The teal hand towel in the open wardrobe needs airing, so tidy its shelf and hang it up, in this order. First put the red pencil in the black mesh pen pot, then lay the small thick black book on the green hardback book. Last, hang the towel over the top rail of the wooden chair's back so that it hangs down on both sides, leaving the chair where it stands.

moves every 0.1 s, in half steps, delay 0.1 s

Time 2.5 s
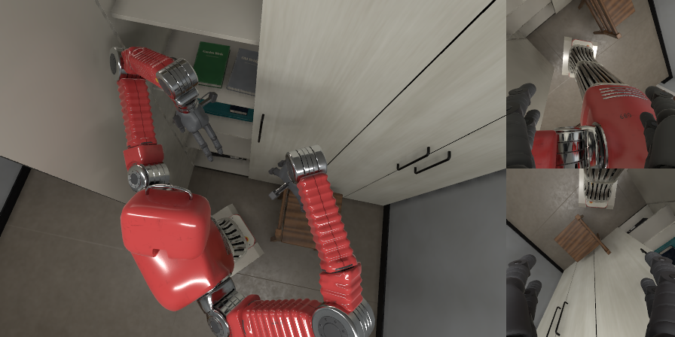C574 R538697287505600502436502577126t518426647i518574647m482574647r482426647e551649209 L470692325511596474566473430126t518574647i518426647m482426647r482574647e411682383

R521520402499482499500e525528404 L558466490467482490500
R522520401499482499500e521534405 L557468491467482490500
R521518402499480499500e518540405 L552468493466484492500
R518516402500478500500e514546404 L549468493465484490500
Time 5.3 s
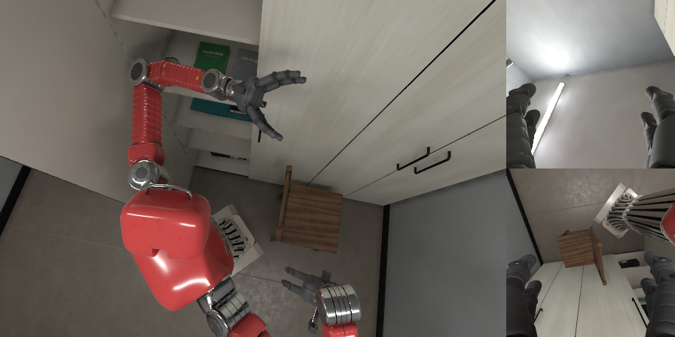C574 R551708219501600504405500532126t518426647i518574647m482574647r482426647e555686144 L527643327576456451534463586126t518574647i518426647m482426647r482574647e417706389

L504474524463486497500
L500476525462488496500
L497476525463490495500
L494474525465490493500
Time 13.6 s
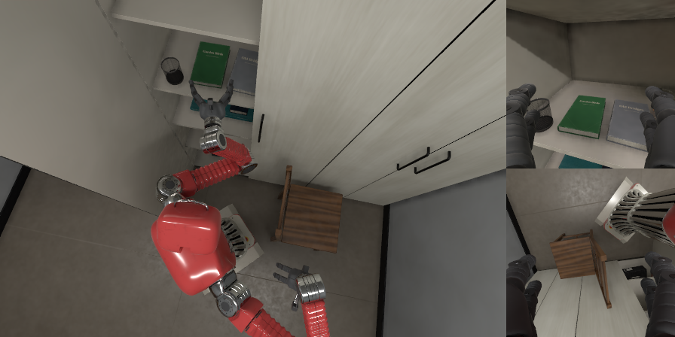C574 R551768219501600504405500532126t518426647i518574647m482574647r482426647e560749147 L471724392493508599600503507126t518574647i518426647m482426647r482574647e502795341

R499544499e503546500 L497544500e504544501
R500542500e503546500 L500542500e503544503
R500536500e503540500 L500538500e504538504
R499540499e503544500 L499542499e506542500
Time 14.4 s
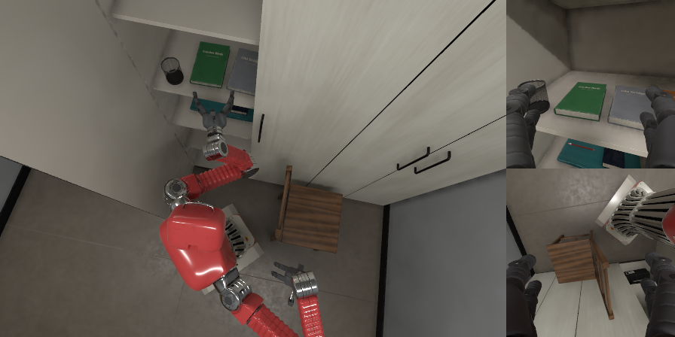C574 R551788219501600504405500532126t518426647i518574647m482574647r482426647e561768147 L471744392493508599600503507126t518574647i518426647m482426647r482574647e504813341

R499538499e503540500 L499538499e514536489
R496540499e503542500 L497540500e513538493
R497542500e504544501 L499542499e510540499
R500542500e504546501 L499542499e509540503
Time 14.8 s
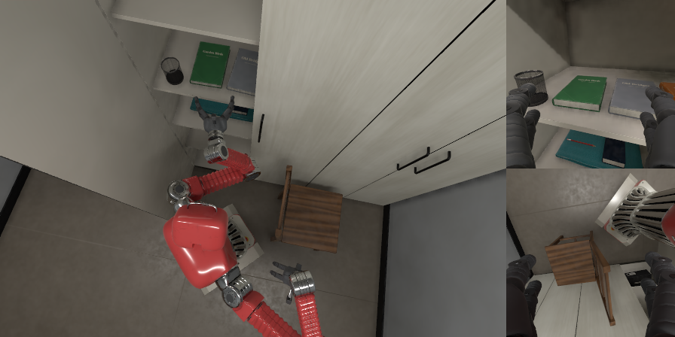C574 R550797219501600504405500533126t518426647i518574647m482574647r482426647e562778147 L471753392493508599600503507126t518574647i518426647m482426647r482574647e507821339

R499538499e504544501 L499538499e509536506
R499532499e506540503 L499532499e509530508
R499526499e504534504 L497524500e509522508
R499520499e503526503 L497520500e507518507
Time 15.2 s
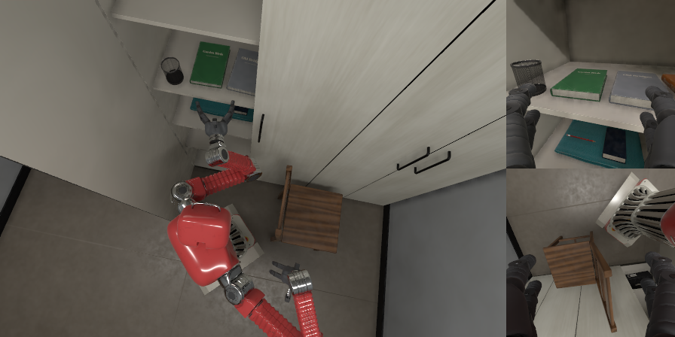C574 R551805219501600504405500532126t518426647i518574647m482574647r482426647e563787148 L471761392493508599600503507126t518574647i518426647m482426647r482574647e509829340

R497514500e501518501 L497514497e503514503
R497506500 L497506497e501508499
Le499506501
R499500499
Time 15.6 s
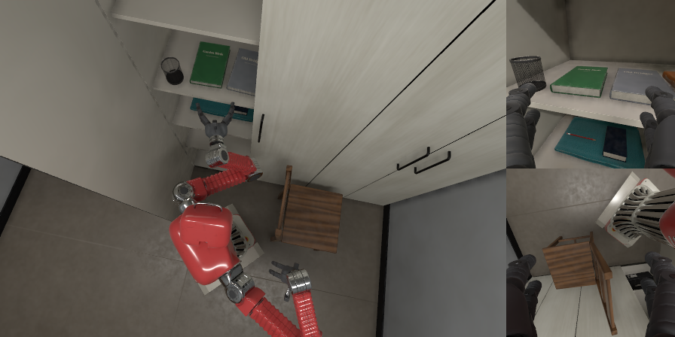C574 R550808219501600504405500532126t518426647i518574647m482574647r482426647e563791148 L470764392493508599600503507126t518574647i518426647m482426647r482574647e511831341

hold
L499498499
hold
L499506499499500499500t500497500i500503500m500503500r500497500
R499498499 L499524499493496499500t500494500i500506500m500506500r500494500
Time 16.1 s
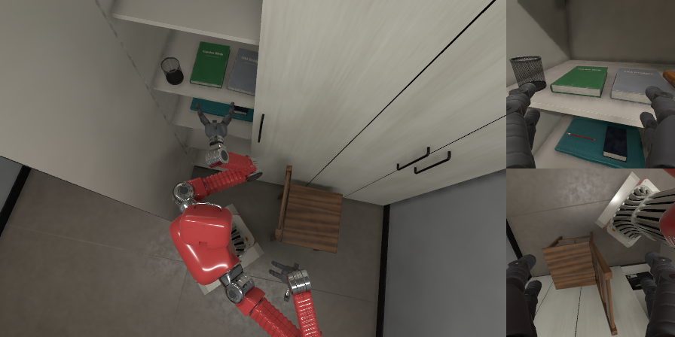C574 R550808219501600504405500532126t518426647i518574647m482574647r482426647e563791148 L470764392493508599600503507126t518574647i518426647m482426647r482574647e510832341

L500548500487490499500t500491500i500509500m500509500r500491500
L501570501483486497500t500490500i500510500m500510500r500490500
L499586507479484496500t500491500i500510500m500510500r500490500
L496592516479484496500t500493500i500510500m500510500r500490500e477572486
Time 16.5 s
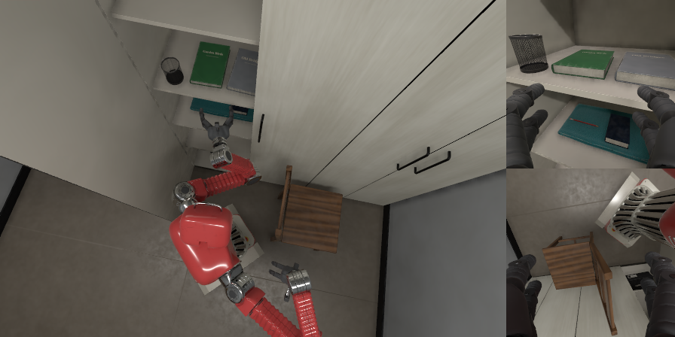C574 R550808219501600504405500532126t518426647i518574647m482574647r482426647e563791148 L470776392486518597599503514109t518562647i518438647m482438647r482562647e510839338

L496596524480484497500t500495500i500511500m500511500r500489500e469578489
L493594535483486497500t500495500i500511500m500511500r500489500e466578489
L492592545486490497500t500494500i500511500m500511500r500489500e460574489
L486586554489492497500t500493500i500511500m500511500r500489500e456570493
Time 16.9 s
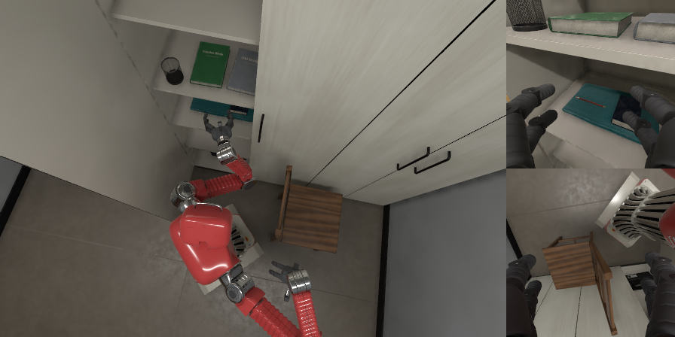C574 R550808219501600504405500532126t518426647i518574647m482574647r482426647e563791148 L469798398476531592597503525088t518555647i518451647m482451647r482549647e504856335

L483578562494494497500t500492500i500511500m500511500r500489500
L483572568497498497500t500491500i500512500m500512500r500488500
L485570572497498497500t500491500i500510500m500510500r500490500
L485566575497496497500t500491500i500505500m500505500r500495500
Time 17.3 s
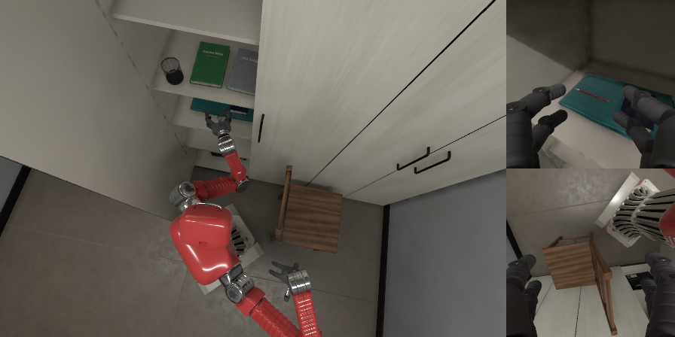C574 R550808219501600504405500532126t518426647i518574647m482574647r482426647e563791148 L466815412473536589596502528064t518544647i518464647m482464647r482536647e494870334

L486566576496494496500t500491500i500504500m500504500r500496500e462532510
L488566578493492496500t500495500e469522517
L489564579490492496500t500495500e477508523
L492560579487490493500t500497499i500504499m500504499r500496499e487496527
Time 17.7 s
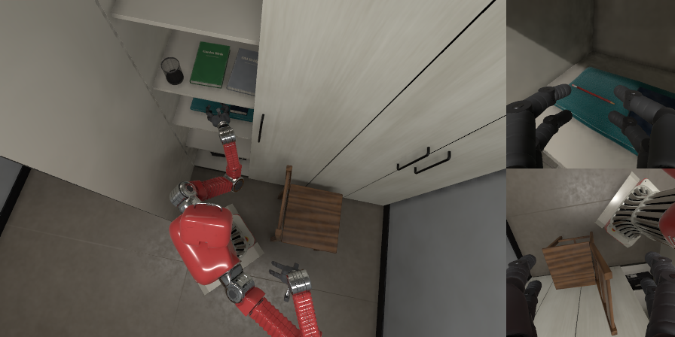C574 R550808219501600504405500532126t518426647i518574647m482574647r482426647e563791148 L463830429469541586594501534050t518535647i518469647m482469647r482531647e486876337

L493558581484486493500t500491498i500512497m500512497r500488497e492486534
L493558581483484492500t500498500i500499500m500499500r500501500
L493558583480484492500i500496501m500496501r500504501
L493556586479484490500t500502501
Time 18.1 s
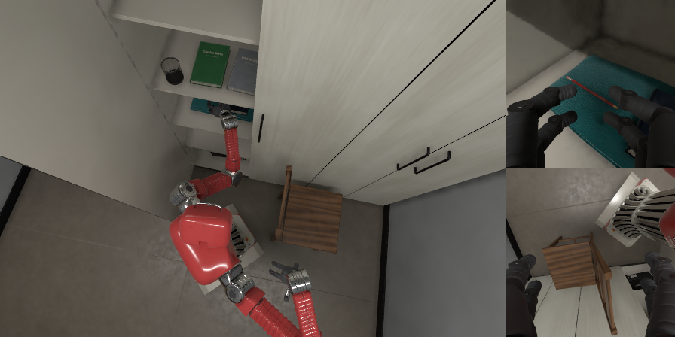C574 R550808219501600504405500532126t518426647i518574647m482574647r482426647e563791148 L461844446462553576590501544040t518529646i518474646m482474646r482526646e484874344

L492552582480486489500
L492548574483488489500
L490540564484488487500
L493526547489492489500
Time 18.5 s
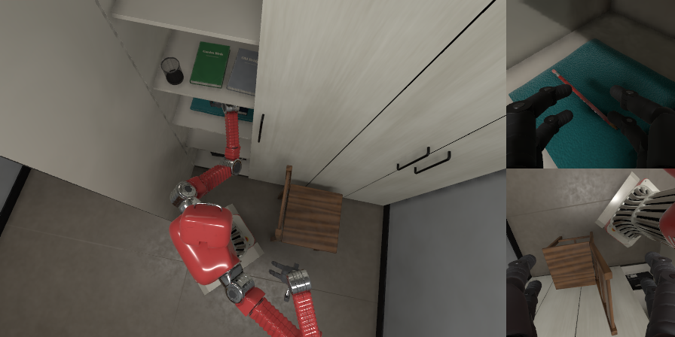C574 R550808219501600504405500532126t518426647i518574647m482574647r482426647e563791148 L459857463459566563585501553045t518531647i518470647m482470647r482530647e483865356

L496512530494496492500
hold
L499498501
hold
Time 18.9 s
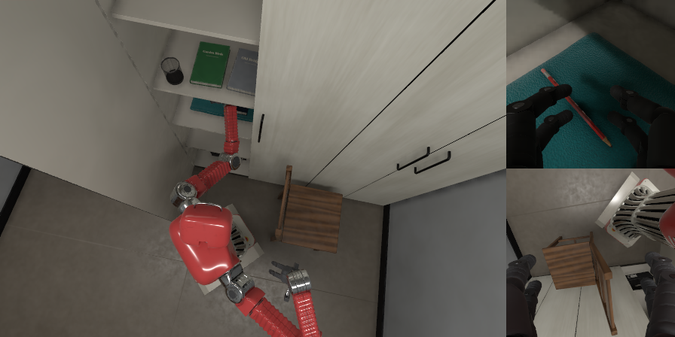C574 R550808219501600504405500532126t518426647i518574647m482574647r482426647e563791148 L459860468460570559583500556045t518531647i518470647m482470647r482530647e482859363

hold
L500498500
L503502497
L504504496
L504506496
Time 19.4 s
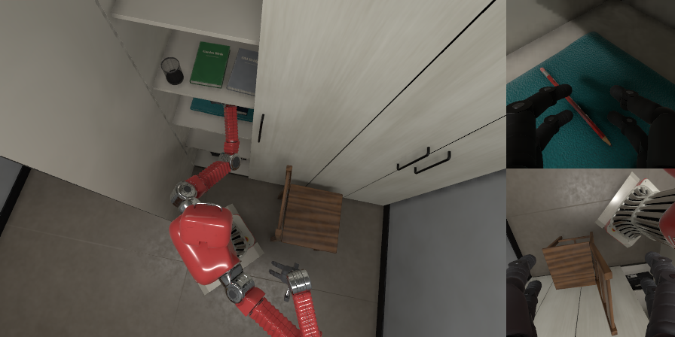C574 R550808219501600504405500532126t518426647i518574647m482574647r482426647e563791148 L459861468461570559583499556045t518531647i518470647m482470647r482530647e482859362

L504508496
L503508497499502499500
L501508499
L500508500500500500500
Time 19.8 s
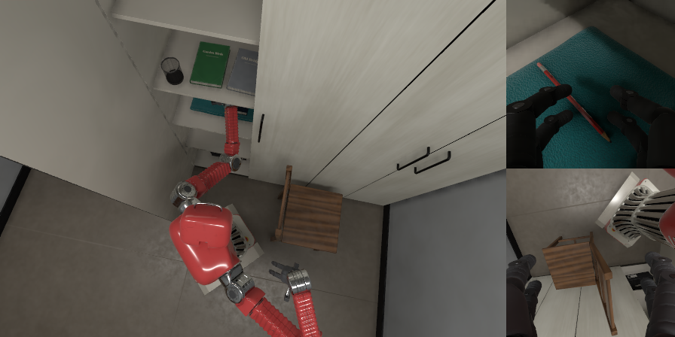C574 R550808219501600504405500532126t518426647i518574647m482574647r482426647e563791148 L460863468462571559583499555045t518531647i518470647m482470647r482530647e482861361

L499508499
L499508499
L499508499
L499510499
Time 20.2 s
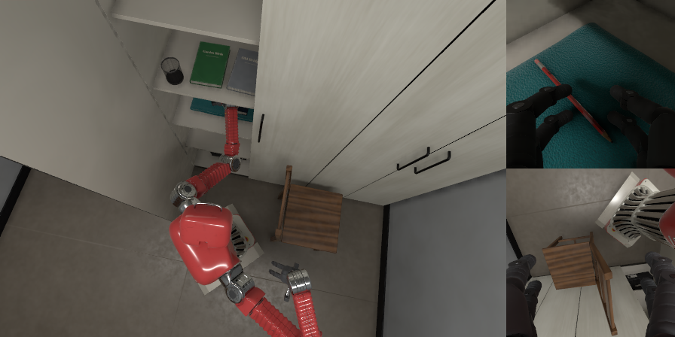C574 R550808219501600504405500532126t518426647i518574647m482574647r482426647e563791148 L460865468461571559583499555045t518531647i518470647m482470647r482530647e482862360

L499510499
L500510500
L500510500
L499510499
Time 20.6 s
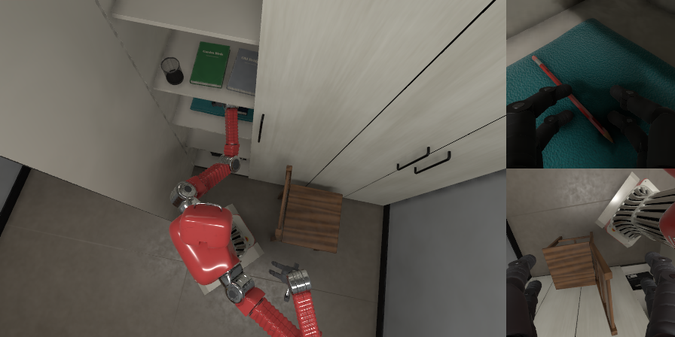C574 R550808219501600504405500532126t518426647i518574647m482574647r482426647e563791148 L460868468461571559583499555045t518531647i518470647m482469647r482530647e481863360

L500496500
L500494500
Lm500499500
hold
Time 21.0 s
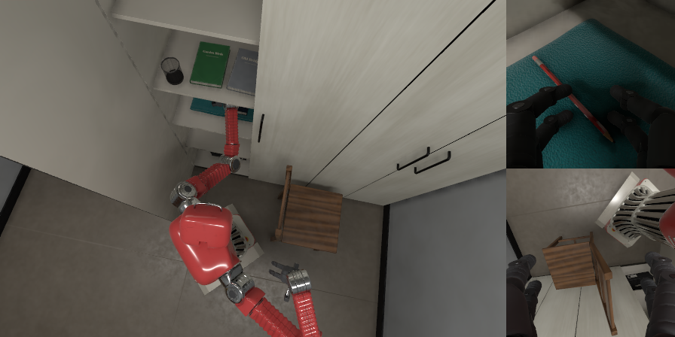C574 R550808219501600504405500532126t518426647i518574647m482574647r482426647e563791148 L460867468461571559583500555045t518531647i518470647m482469647r482530647e482863360

hold
hold
L499494501r500501500
L499490501t500498500i500502500m500502500r500498500
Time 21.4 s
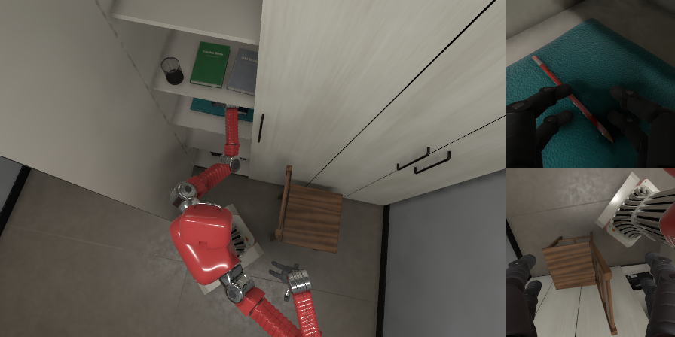C574 R550808219501600504405500532126t518426647i518574647m482574647r482426647e563791148 L460867468461571559583500555045t518531647i518470647m482469647r482530647e482863360

L499492501499500501500t500495500i500505500m500505500r500495500
Lt500495500i500505500r500495500
L499498499t500495500i500505500m500505500r500495500
Lt500495500i500505500m500505500r500495500
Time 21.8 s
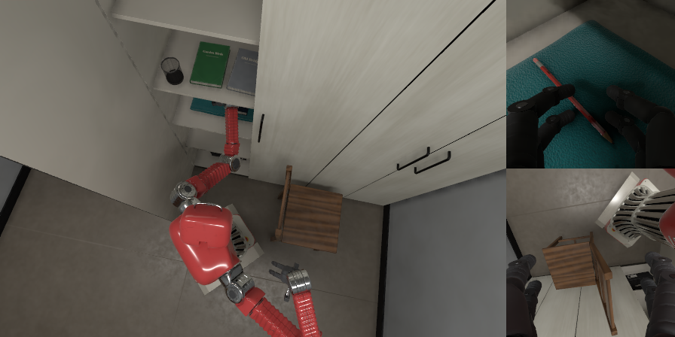C574 R550808219501600504405500532126t518426647i518574647m482574647r482426647e563791148 L460867468461571559583501555036t518526647i518474647m482473647r482527647e482862360

Lt500495500i500505500m500505500r500495500
Lt500495500i500505500m500505500r500495500
Lt500495500i500505500m500505500r500494500
Lt500495500i500505500m500505500r500494500
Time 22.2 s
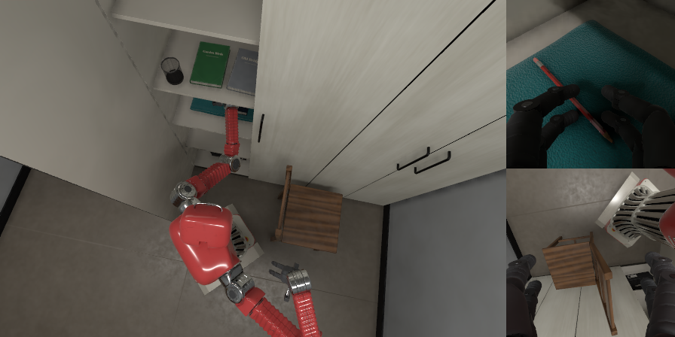C574 R550808219501600504405500532126t518426647i518574647m482574647r482426647e563791148 L460867468461571559583500555024t518519647i518480647m482478647r482522647e482862360

Lt500495500i500505500m500506500r500494500
Lt500495500i500506500m500506500r500494500
Lt500495500i500506500m500506500r500494500
Lt500495500i500506500m500506500r500494500
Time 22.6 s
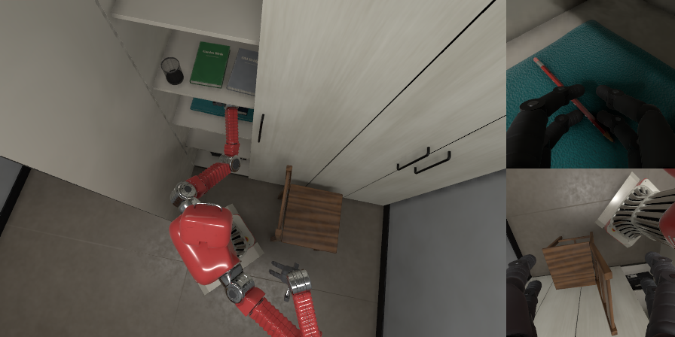C574 R550808219501600504405500532126t518426647i518574647m482574647r482426647e563791148 L460867468461571559583500555011t518513647i518486647m482483647r482516647e482862360

Lt500495500i500506500m500506499r500493499
Lt500495500i500506500m500507499r500493499
Lt500495500i500506500m500507499r500493499
Lt500495500i500506500m500501500r500499500
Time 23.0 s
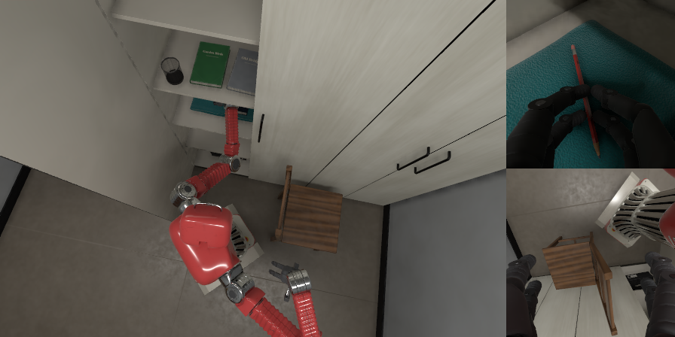C574 R550808219501600504405500532126t518426647i518574647m482574647r482426647e563791148 L460867468461571559583500555000t518507647i518492647m482488647r482510647e482862360

Lt500494499i500507499m500500499r500499499
Lt500497498i500505497m500505498r500495498
Lt500494497i500511495m500511496r500489496
Lt500492496i500512494m500512496r500488496
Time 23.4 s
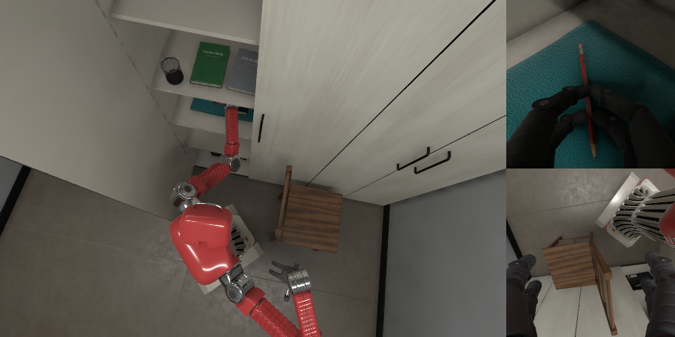C574 R550808219501600504405500532126t518426647i518574647m482574647r482426647e563791148 L460867468461571559583500555000t518506647i518493648m482489647r482509647e482862360

hold
Lm500511496
hold
hold
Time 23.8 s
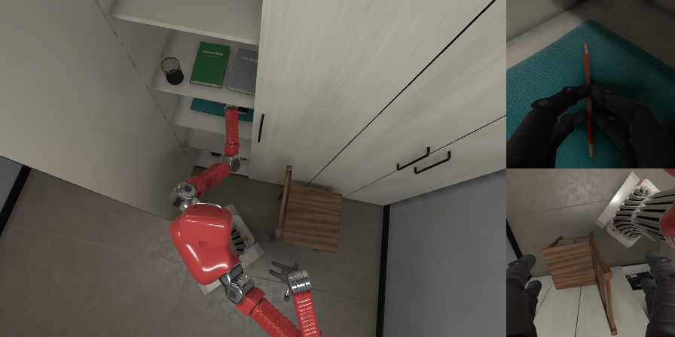C574 R550808219501600504405500532126t518426647i518574647m482574647r482426647e563791148 L460867468461571559583500555000t518505647i518494648m482490647r482508647e482862360

hold
hold
hold
hold
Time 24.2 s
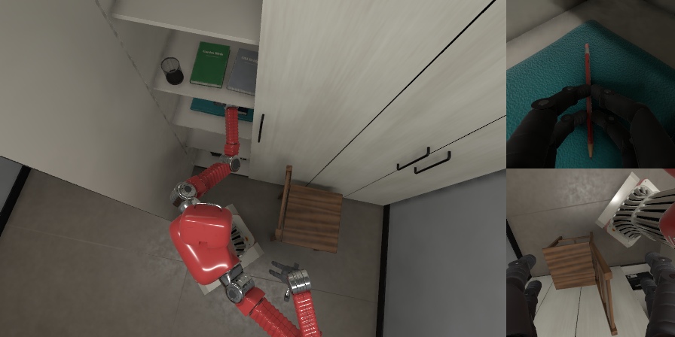C574 R550808219501600504405500532126t518426647i518574647m482574647r482426647e563791148 L460867468461571559583500555000t518505647i518494648m482490647r482508647e482862360

hold
hold
hold
hold
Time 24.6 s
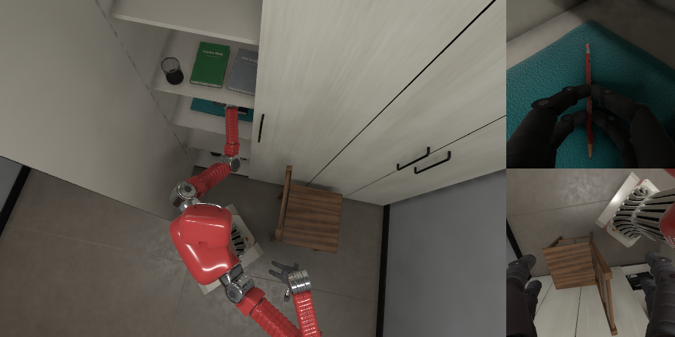C574 R550808219501600504405500532126t518426647i518574647m482574647r482426647e563791148 L460867468461571559583500555000t518505647i518494648m482489647r482508647e482862360

Lr500489495
hold
hold
L497478489
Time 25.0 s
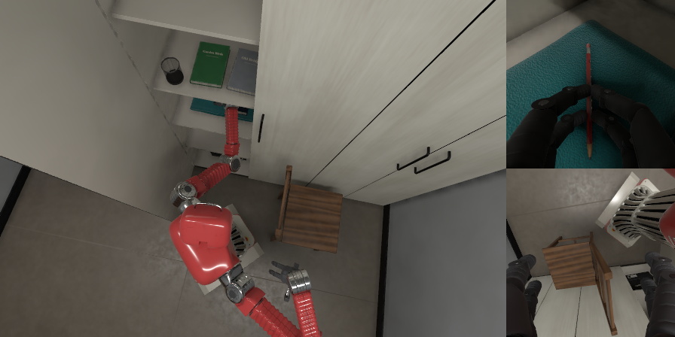C574 R550808219501600504405500532126t518426647i518574647m482574647r482426647e563791148 L460867468461571559583500555000t518505647i518494648m482489647r482508647e482862360

L494456475500502503500
L490440451499506510500
L484440428497510517500
L481458414494512525500
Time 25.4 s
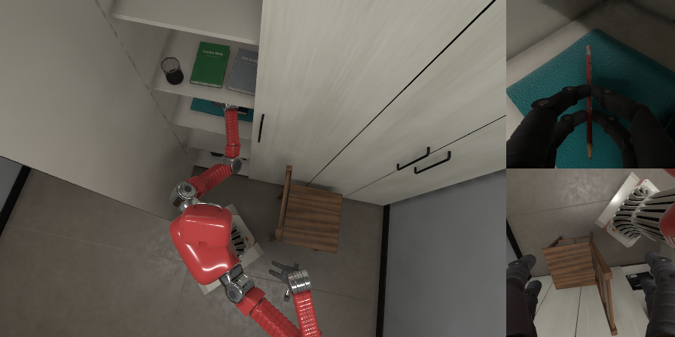C574 R550808219501600504405500532126t518426647i518574647m482574647r482426647e563791148 L459857460459569560585505553000t518505647i518494648m482489647r482508647e483862358

L478480408493514530500
L478500408492516534500t500496498i500507497m500508497r500493497
L481510414492516534500
L481508417490516535500
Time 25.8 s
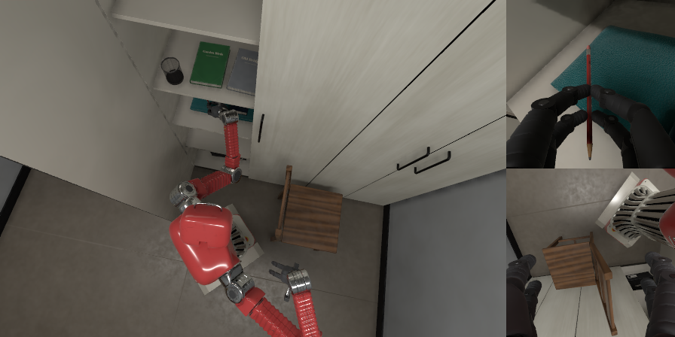C574 R550808219501600504405500532126t518426647i518574647m482574647r482426647e563791148 L455854441452562562587526542000t518506647i518494648m482489647r482509647e483872347

L483498421489516534500t500496498e471550446
L484484425487516533500i500506497
L484472428487516533500
L487460431487516533500t500496498
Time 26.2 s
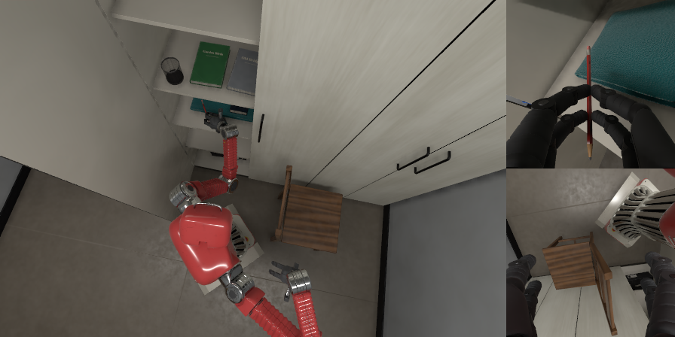C574 R550808219501600504405500532126t518426647i518574647m482574647r482426647e563791148 L451853425446554564582549528000t518506647i518494647m482489647r482509647e478883336

L488450432485516533500t500497498
L490440436485514533500i500506497e518494487
L490430439485514533500e537482486
L491422441483514531500
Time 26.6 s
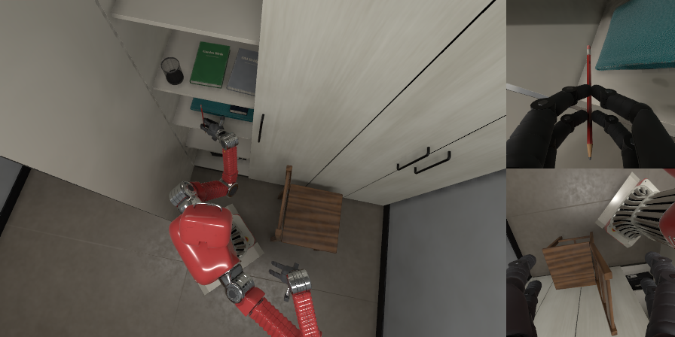C574 R550808219501600504405500532126t518426647i518574647m482574647r482426647e563791148 L449842410441548565570570512000t518506647i518494647m482489647r482509647e478884331

L491414441482514533500i500505498
L491410443482512533500t500497498
L493404445482512530500
L491400449482512530500
